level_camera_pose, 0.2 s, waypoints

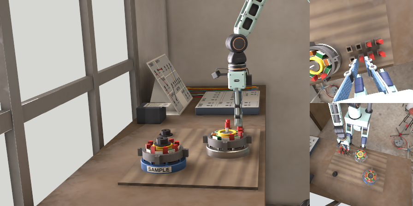R 284 412 1613, 0 100 -1, 24 1 97, 25. Base. Camera 495, -1 20 98, 100 6 0
R571603653500600499524501597025 B500500500

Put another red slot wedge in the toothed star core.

R571605653500600500524500597025
